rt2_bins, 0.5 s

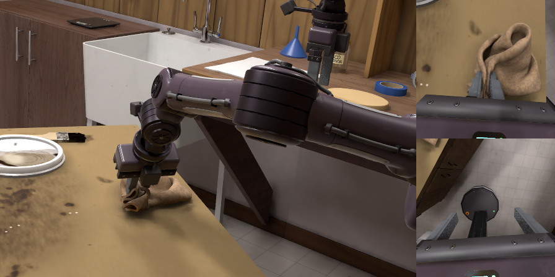R 359 -108 1166, 0 0 -100, 0 -100 0, 110. L 630 129 948, 36 -36 -86, -71 -71 0, 13. Camera 105 1173 1492, 33 -88 -34, -92 -38 11

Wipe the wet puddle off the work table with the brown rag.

0 128 128 128 128 128 128 0 140 116 154 128 128 128 239
